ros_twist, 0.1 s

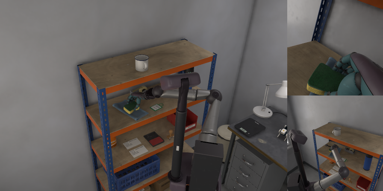R 316 516 407, -12 41 -91, 48 82 31, 47, tips 16 12 124, 20 74 126, 3 74 125, -13 71 122, -28 70 109. Camera -1062 102 1429, 81 19 -55, 23 -97 0

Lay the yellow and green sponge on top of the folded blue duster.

twist: {linear: {x: 0.162, y: 0.149, z: -0.017}, angular: {x: -0.06, y: 0.06, z: 0.03}}
gripper: {position: 0.032}
thumb: {thumb_x: 0.000, thumb_y: 0.000, thumb_z: 0.000}
index: {index_x: 0.000, index_y: 0.000, index_z: 0.000}
middle: {middle_x: 0.000, middle_y: 0.000, middle_z: 0.000}
ring: {ring_x: 0.000, ring_y: 0.000, ring_z: 0.000}
little: {little_x: 0.000, little_y: 0.000, little_z: 0.000}
